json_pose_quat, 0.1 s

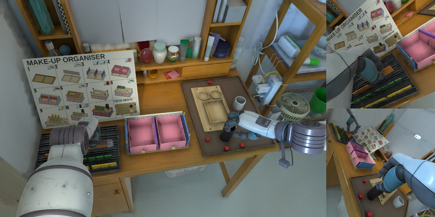R 526 -3 885, 39 8 -92, 80 47 38, 16, tips 21 40 153, 30 76 155, 6 77 154. L 696 491 842, 1 1 -100, -97 23 -1, 0, tips 22 -48 152, 30 -67 154, 6 -67 154. Base. Camera 223 442 1605, 55 -26 -79, -39 -92 4
{"right": {"position": [0.526, -0.003, 0.885], "rotation": [0.149, 0.497, 0.844, 0.134], "gripper": 0.016, "thumb": [0.021, 0.040, 0.153], "index": [0.030, 0.076, 0.155], "middle": [0.006, 0.077, 0.154]}, "left": {"position": [0.696, 0.491, 0.842], "rotation": [0.008, -0.619, 0.785, -0.001], "gripper": 0.000, "thumb": [0.022, -0.048, 0.152], "index": [0.030, -0.067, 0.154], "middle": [0.006, -0.067, 0.154]}, "base": [0.000, 0.000, 0.000]}

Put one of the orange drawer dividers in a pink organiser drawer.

{"right": {"position": [0.526, -0.004, 0.885]}, "left": {"position": [0.692, 0.455, 0.880], "rotation": [0.005, -0.617, 0.787, -0.002], "thumb": [0.023, -0.059, 0.149], "index": [0.030, -0.059, 0.151], "middle": [0.006, -0.063, 0.152]}}
